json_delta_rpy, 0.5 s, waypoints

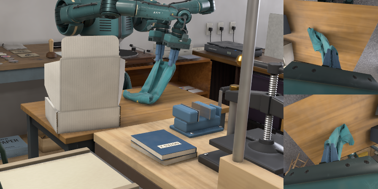R 484 66 176, -12 -13 -98, -12 -98 15, 3. L 373 78 176, 9 -17 -98, 13 98 -15, 4. Base. Camera 1969 -1110 561, -79 55 -27, 56 83 4

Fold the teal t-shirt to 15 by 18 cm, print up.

{"right": {"position": {"x": -3.3, "y": -25.6, "z": 44.3}, "rotation": {"roll": 0.5, "pitch": -0.1, "yaw": -0.1}}, "left": {"position": {"x": -2.3, "y": -25.4, "z": 44.2}, "rotation": {"roll": 0.5, "pitch": 0.0, "yaw": 0.0}}, "base": {"forward": 0.0, "left": 0.1, "turn_left": 0.0}}
